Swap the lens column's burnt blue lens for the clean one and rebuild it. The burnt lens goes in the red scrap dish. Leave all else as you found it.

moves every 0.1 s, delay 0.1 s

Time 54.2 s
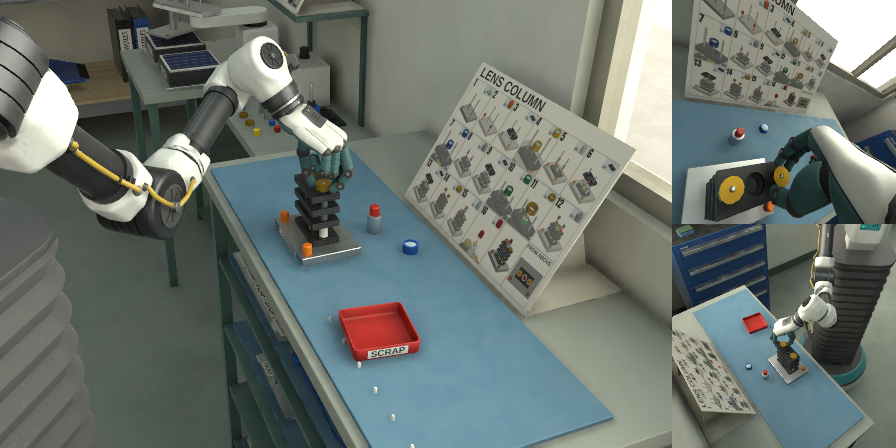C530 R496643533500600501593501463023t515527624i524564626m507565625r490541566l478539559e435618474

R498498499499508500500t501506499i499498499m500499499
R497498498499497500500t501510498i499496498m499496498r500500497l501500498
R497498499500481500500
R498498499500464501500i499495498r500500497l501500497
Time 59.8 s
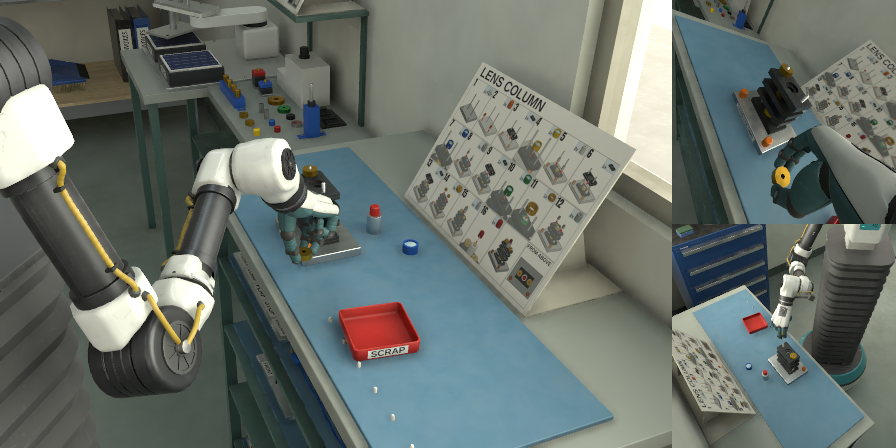C530 R488661506500600500558500581020t514528624i524562625m506564625r490543556l478542551e446636415

R499515499500519500500
R499516500499516499500
R499517500499512499500
R499513500
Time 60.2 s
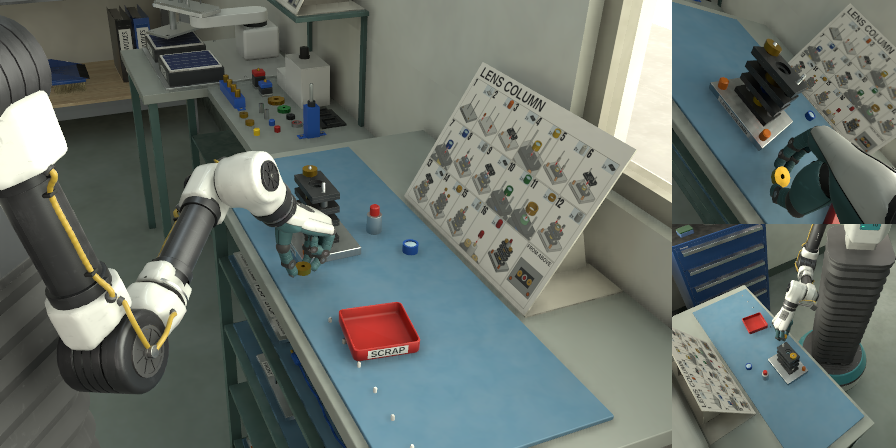C530 R487668506500600500577500564020t514528624i524562625m506564625r490543556l478542551e436639419

R499508500500502500500t501508498i500496499m500496499
R499504500t500503500i500499500m500499500
Rt500499500i500501500m500501500
Rt500497500i499503500m500503500
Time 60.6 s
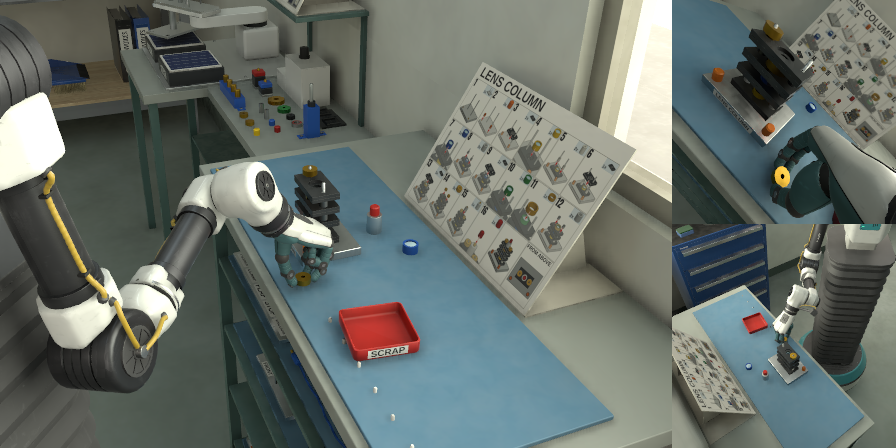C530 R487673506500600500580500559020t514528624i524562625m506565625r490543556l478542551e433640420

Rt500495500i500505500m500505500
Rt500493500i500510500m500507500r500500503l500498503
Rt501496500i500507500m500505500r500499503l501497504
Rr500498507l500499504
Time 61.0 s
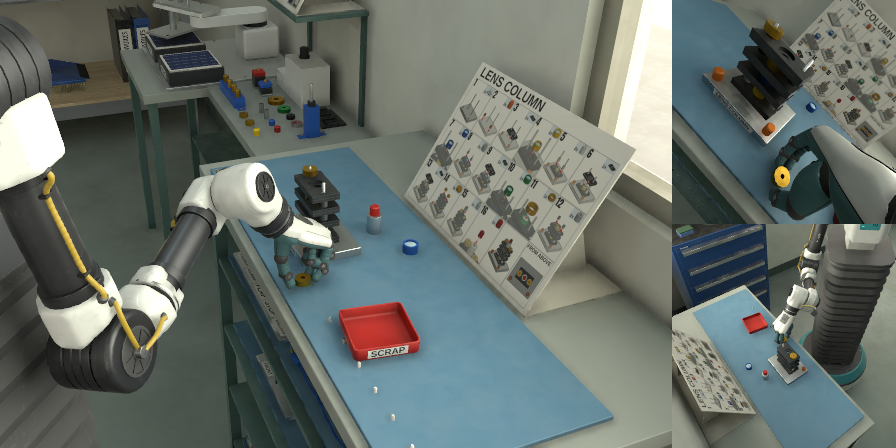C530 R487673506500600500580500559031t514523624i524568625m506570625r490542556l478542551e433640420

Rr500499504l500499502
Rr500499503l500500502
Rr500500502
Rr500500502l501500502
Rr500500502
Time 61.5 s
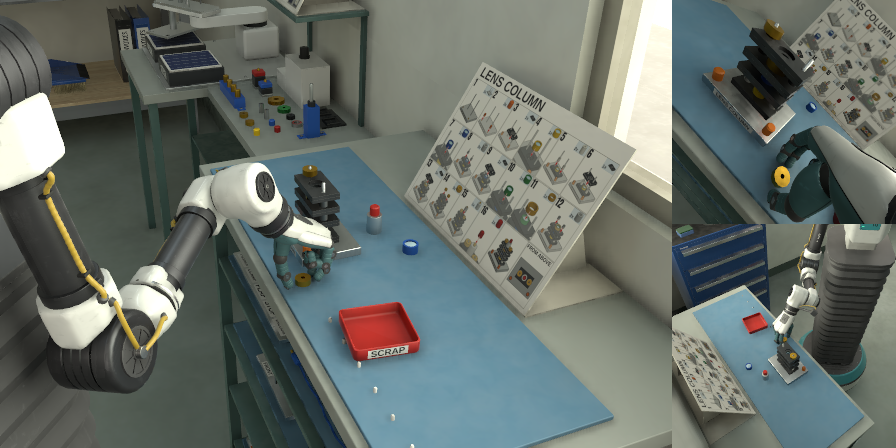C530 R487673506500600500580500559036t515521624i524572625m506572625r490541563l478540556e433640420

Rr500500502l500500502
Rr500500502l500500502
hold
R500499501
Rl501500501
hold
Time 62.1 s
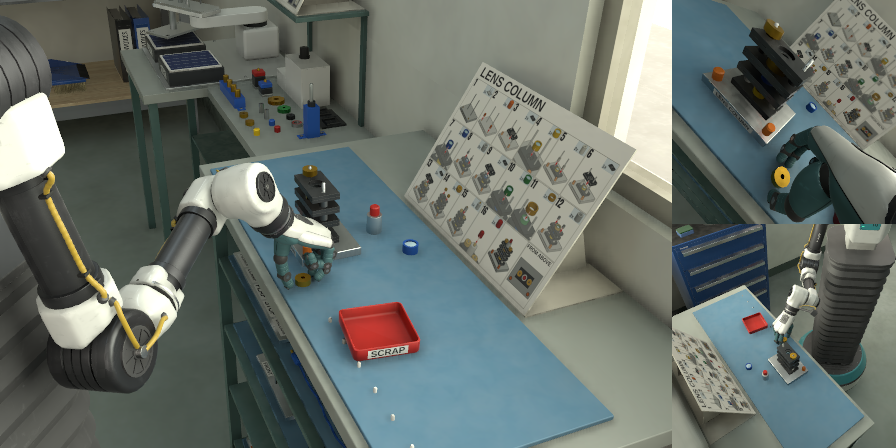C530 R487673506500600500580500559036t515521624i524572625m506572625r490541566l478540559e434640420

hold
R499491501t500501500m500499500
R499482501t500505499i500498499m500497499r500500499l500500499
R499467501t500501500i501500500m500499500r500499500l500499500
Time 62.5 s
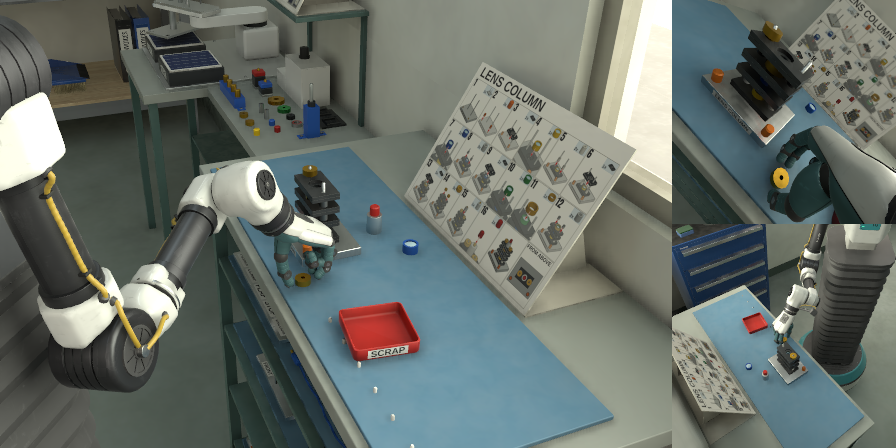C530 R488671506500600500580500559035t515522624i524572625m506572625r490541566l479540559e434640421

R499457502500501500500t500504500i500498500m500498500
R499450507t500499501i500500501m500501501
R499451513
R500455521t500498500m500501500
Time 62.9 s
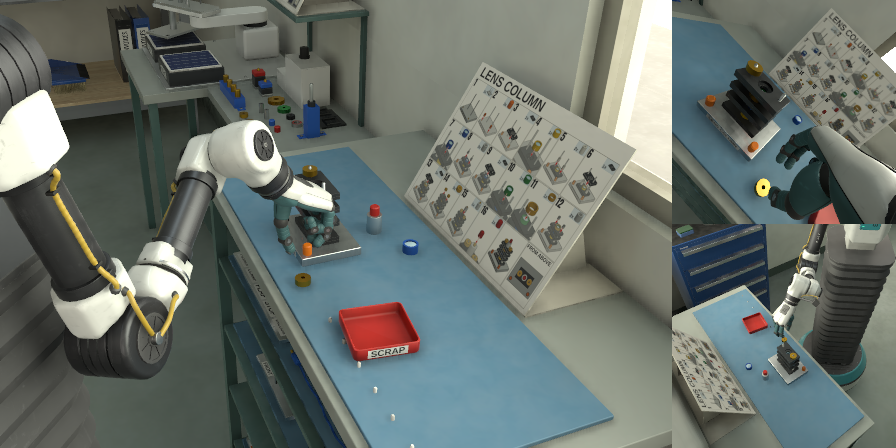C530 R488654508500600500581500559031t515524624i524570625m506571626r490540566l479539559e437639425

R500461529500501500500
R500466538
R500471547
R501478553499501500500
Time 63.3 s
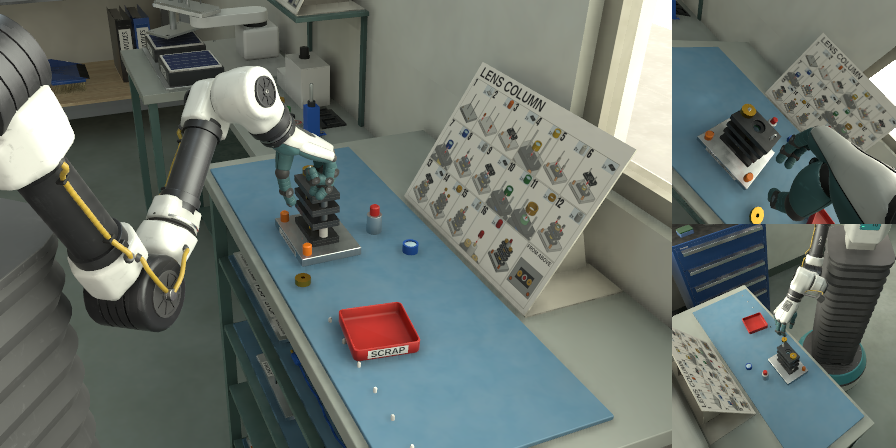C530 R488640520500600500582500558033t515523624i524571626m506571625r490540566l479539559e438635443

R502485556
R501494553500501499500
R501501548501501499500
R500507531
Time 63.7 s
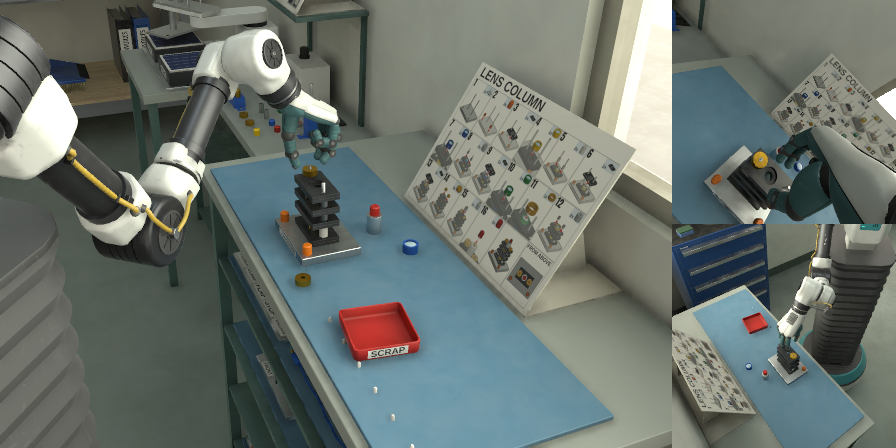C530 R489635540499600499582501557033t515523624i524571626m506571625r490540566l479539559e435626465

R499510516
R499508504
hold
hold
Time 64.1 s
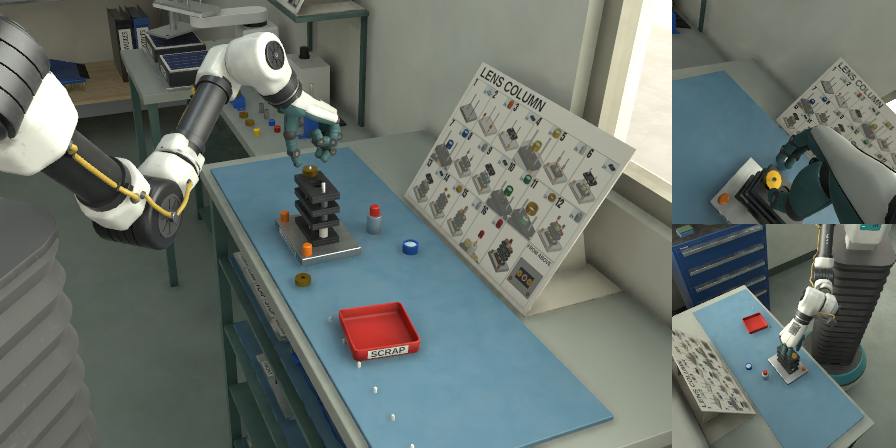C530 R489639549500600500582500557033t515523624i524571626m506571625r490540566l479539559e434622470

hold
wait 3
R498498498
hold
hold
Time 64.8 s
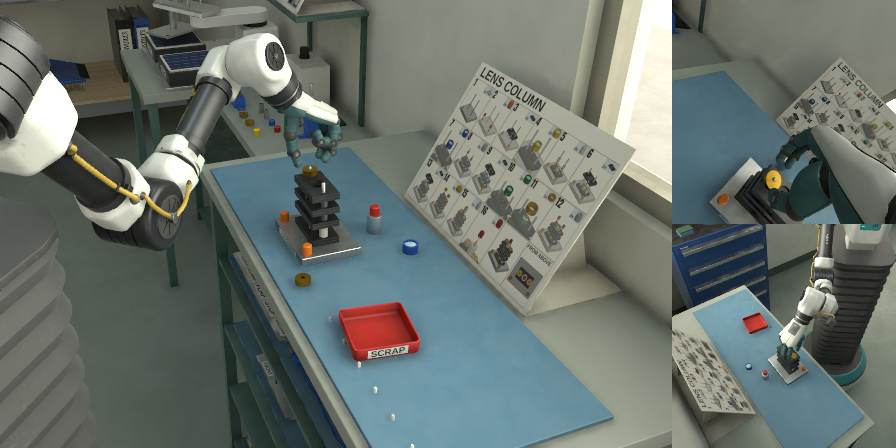C530 R490639548500600500582500557033t515523624i524571626m506571625r490540566l479539559e434622470

hold
R499501499
R498504499
R498507499
R498508500t500505500i500494500m500495500
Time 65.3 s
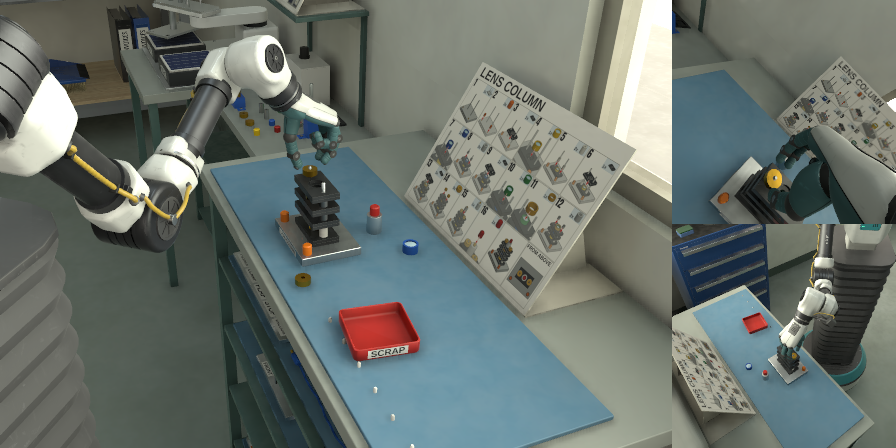C530 R489640548500600500582500557033t515523624i524571626m506571625r490540566l479539559e434623469

R499507500
R499505499t500505500i500493500m500495500
R499501499t500504500i500493500m500495500
R499499499500497500500t500499500i500493500m500495500
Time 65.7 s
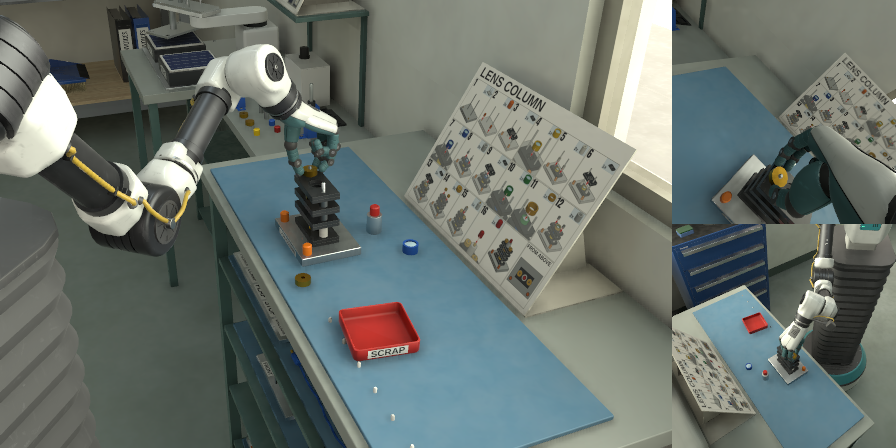C530 R489644548500600500582500557024t515527624i524565626m506566625r490540566l479539559e434624468

R499498499500477500500i500499499m500495500
R499499499500456500500t500505499i499495498m500498499
R498499499500443500500t501514497i498492498m500496498r500501498l500501498
R498498499500440500500t501521494i498488497m500494497r500500497l501500497
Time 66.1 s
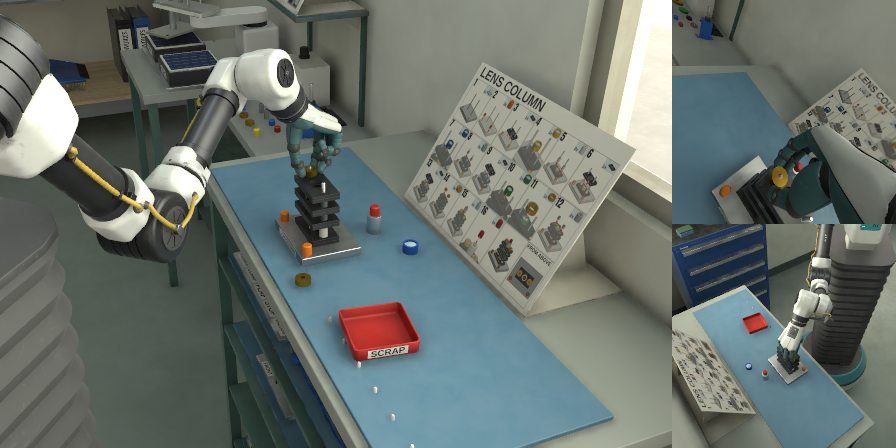C530 R490644548500600499563500577022t515526624i524563626m506562626r490540566l479539559e438625465

R497498499501439500500t501522493i498487496m500493497r500500497l501500497
R498498500501438501500t501520494i498486495r500500497l501501497
R498498500500440501500r500500497l501500497
R498498499500441501500t503520494r500500497l500500498
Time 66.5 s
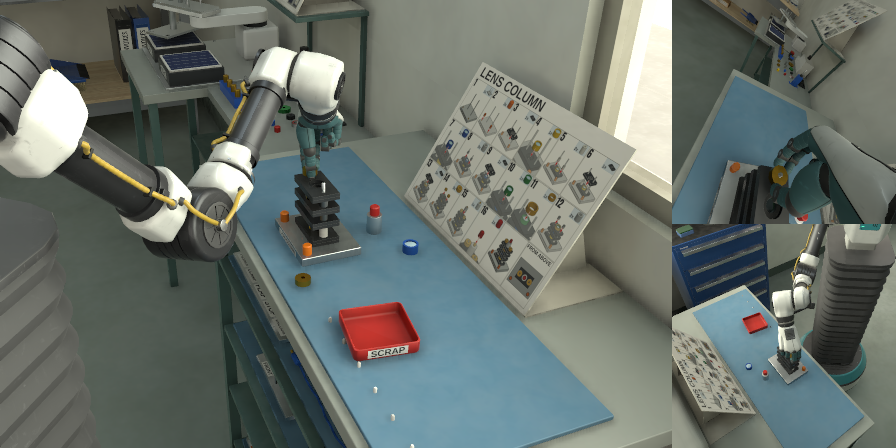C530 R490644548501600499487501599019t514529624i524563626m506562625r490540563l479539556e454620461

R498498499501450501500r500500497l500500498
R498498499501459501500
R499498499500465500500r500501497l500501498
R499498499500474500500t503514496i498489497m500496499
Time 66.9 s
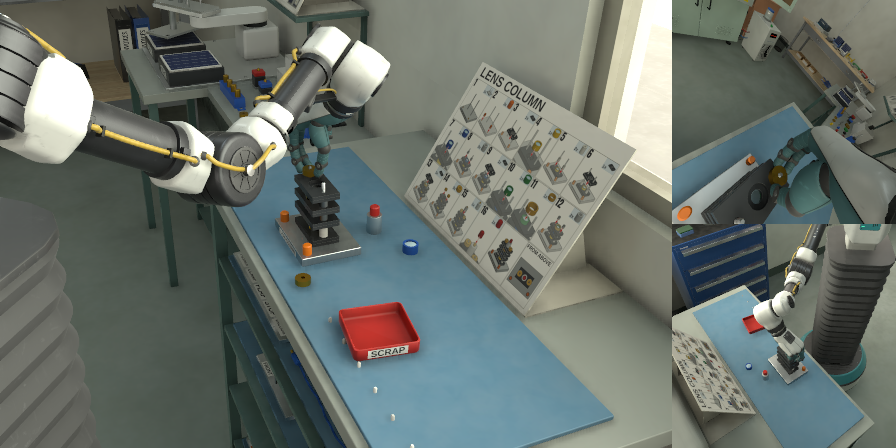C530 R490644549500600500426500567018t514529624i525563626m506562625r490540559l479540553e462605472

R498498498500484500500t502511497i498491497m500497499
R499498498500495500500t500504499i499496499m500499499r500500501
R499498498500505500500t499499500i500501500m500501500l500499501
R499498498500517500500t499497500i500503500m500503500r500499501
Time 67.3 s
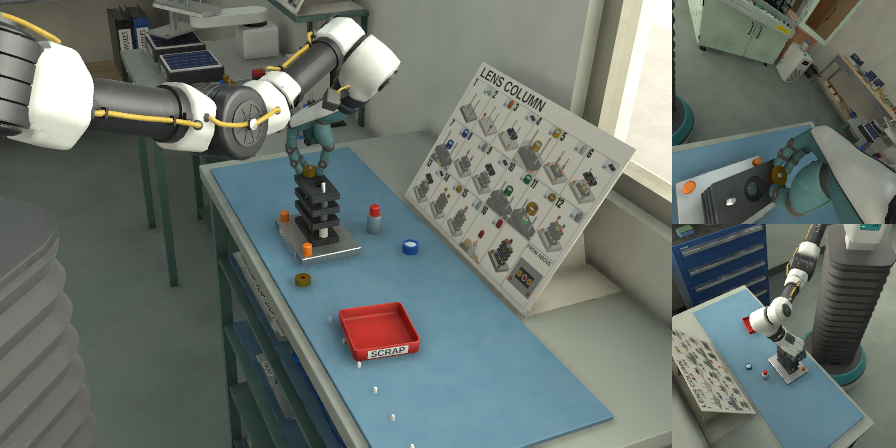C530 R489644549500600500412500547020t515528624i524563626m506562625r491541557l479540552e462594480

R499498498500527499500t500495500i500504500m500504500
R498498499500533500500t500493500i499509499m500507500r500500502l500500502
R498498499500542500500t501497500i499507499m500507500r500500502
R498498500500551500500i499503499m500504500r499501505l500500504
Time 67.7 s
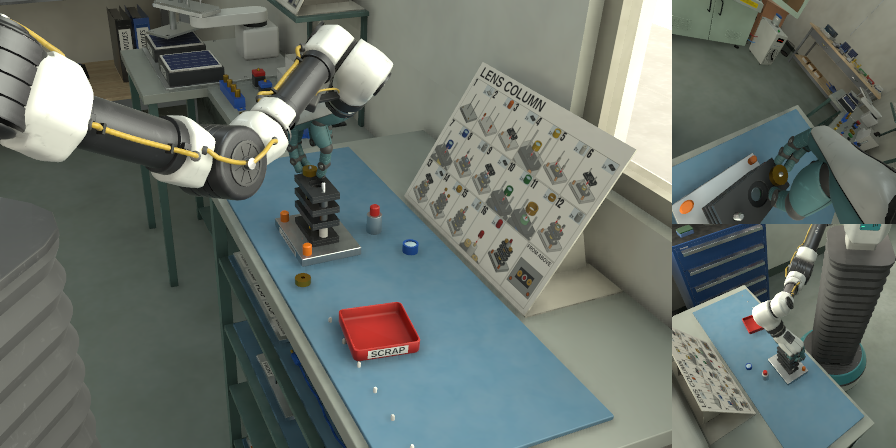C530 R490644548500600500431500572030t514523624i524568626m506567625r491540559l478539553e462606471

R497498500501557500500r500500504
R497498500501559500500r500500504l500500503
R497499500500560500500i500499500r500500502
R498499500500560499500r500500502l501500502
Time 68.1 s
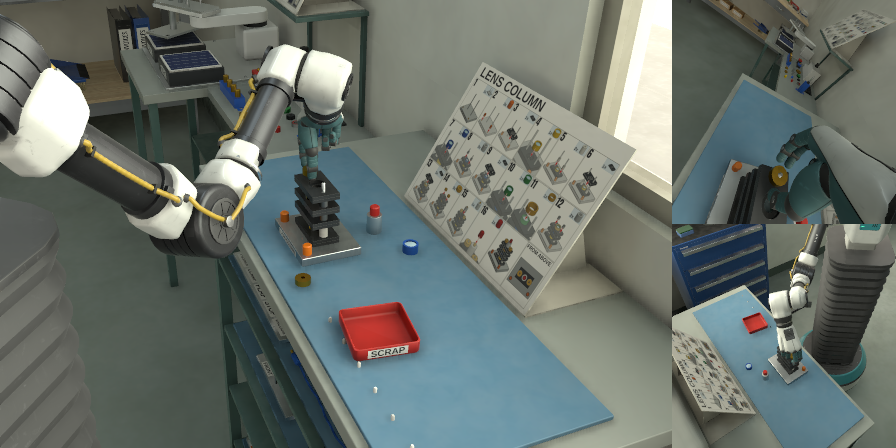C530 R490644548499600500499500600034t515522624i524572625m506571625r490540564l478539557e453621460

R498498500499561499500
R499499500499561499500
R499498500499560499500l500500501
R498498500499561499500t500503500i500497500m500497500
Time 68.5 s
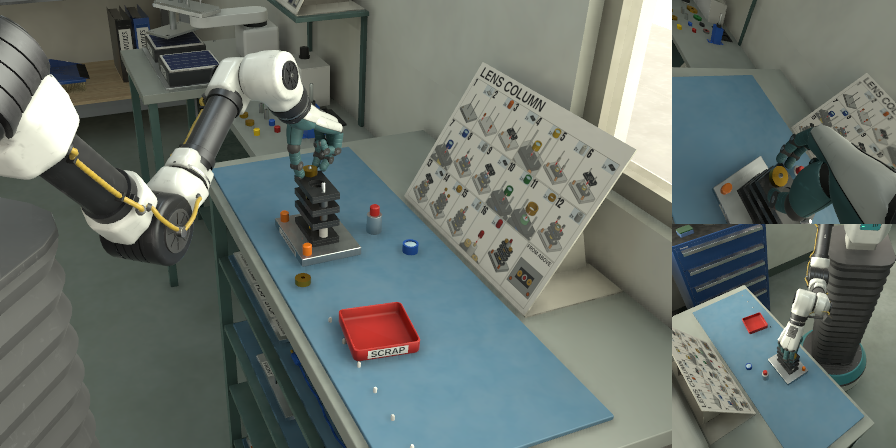C530 R489644548499600500566500575034t515522624i524571625m506571625r490540566l479539559e436625466

R498498500499561499500t500505500i500496500m500495500
R498498500499561499500i500496500m500495500
R498498500499556499500t500504500i500496500m500495500
R498497500499548500500t500501500i500496500m500495500
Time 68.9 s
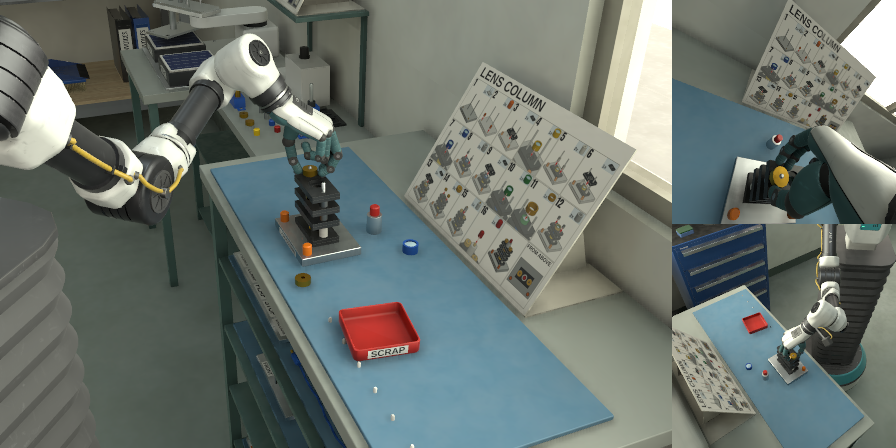C530 R490644548499600501600501492026t515526624i524568625m506567625r490540566l479539560e431615479

R499497499499538500500t500499500i500496500m500495500
R499497498499525500500i500495500m500500499
R498497498499512500500i500495500m500500499
R497497499500500500500i500495500
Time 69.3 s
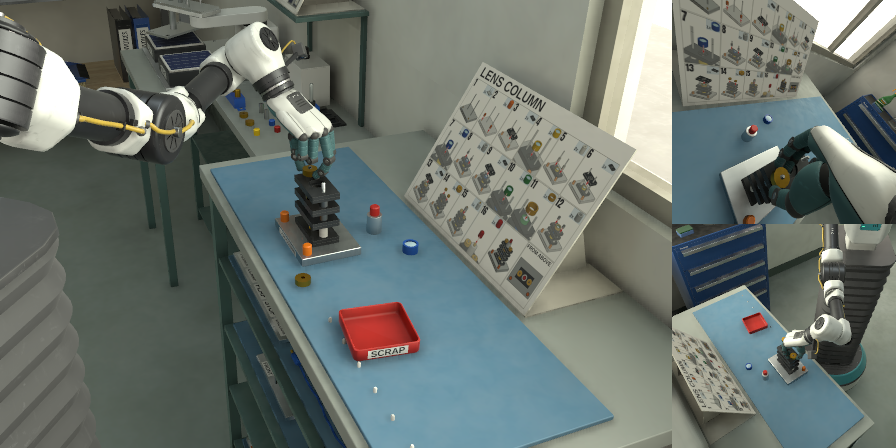C530 R490644548500600500581500442023t515526624i524563625m506564626r490540566l479539560e434599490

R497498499500488500500t501507499i499498499m500496499l500500499
R497499499500473500500t501512497i499496498m500494498r500500497l500500497
R498498500500461500500t501514497i499494498m500493498l501500497
R498498499500451500500t500514496i499491497m499492497r500500497
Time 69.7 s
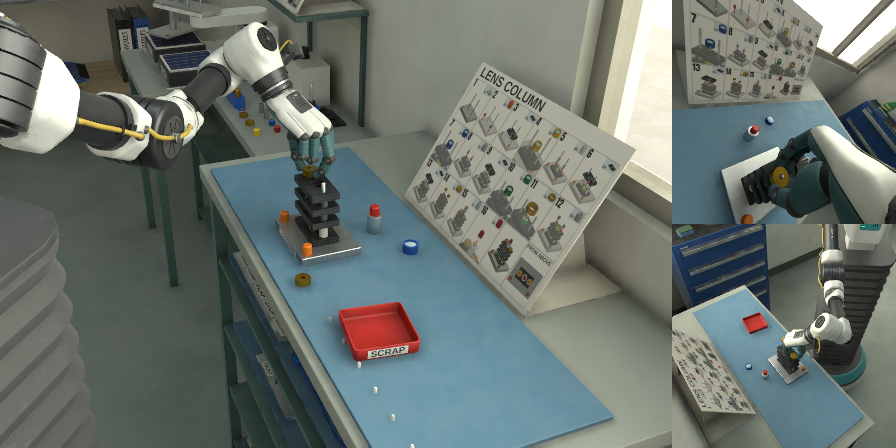C530 R490644548500600500589500453021t516528624i524563626m506564625r490540565l479539559e433604488

R499498499500444500500t500515496i498490497m499491497r500500497l501501498
R499498499500440500500t500517495i498490496m499490496l500500498
R499498499501439500500i498489496r500500497l500500498
R499498498501439500500t500518494r500500497l500500498
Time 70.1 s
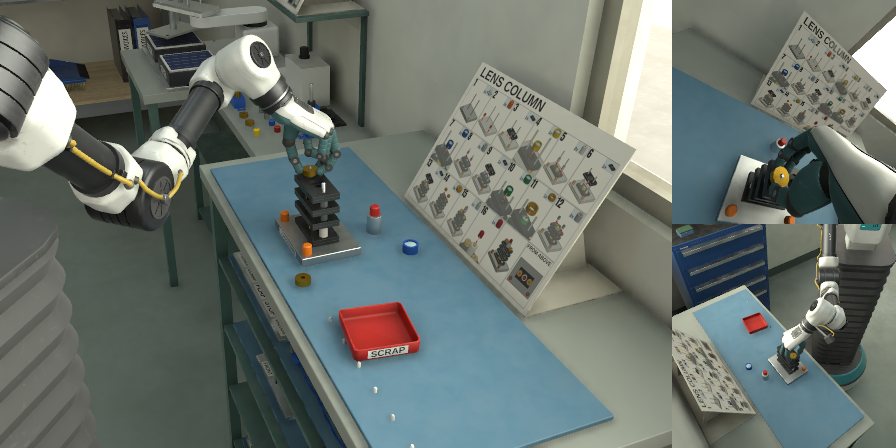C530 R489644549499600499597501525019t516529624i524562625m506563625r491540561l479540555e431620474

R499498498501440500500i498490497l500501498
R499498499500439500500
R500498499500439500500r499501498l500501498
R500498499501439500500
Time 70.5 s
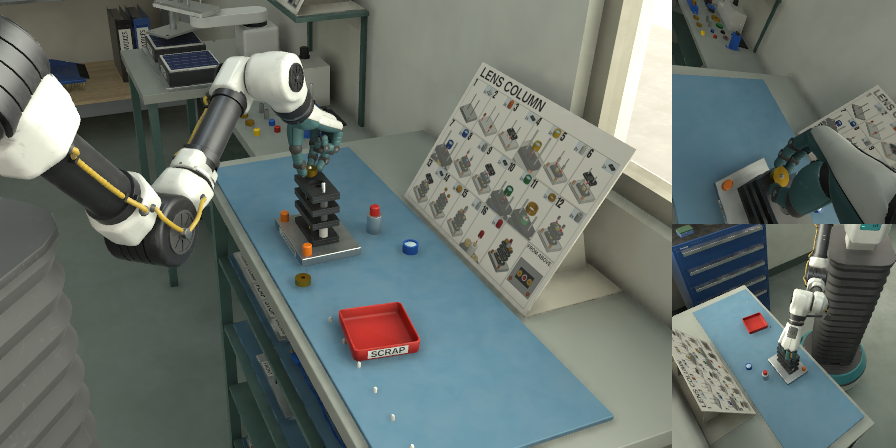C530 R489644548500600499547501588019t516529624i523562625m505563625r491540559l479540553e442625463

R500498499501440501500
R500498499500440501500t499518495r500501499l500501499
R501498499500442501500
R501498500500452501500
